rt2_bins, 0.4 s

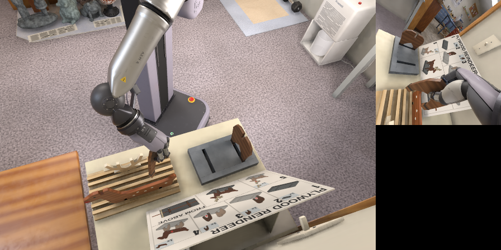R 260 -580 202, 2 -1 -100, 100 -1 2, 5, tips 13 29 105, 18 46 106, 4 46 105, -10 45 103. Base. Camera 427 -809 794, -19 48 -85, 91 42 4

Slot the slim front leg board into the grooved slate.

0 160 157 130 131 130 185 255 128 128 128 128 128 128 128 128 128 128 128 128 128 128 128
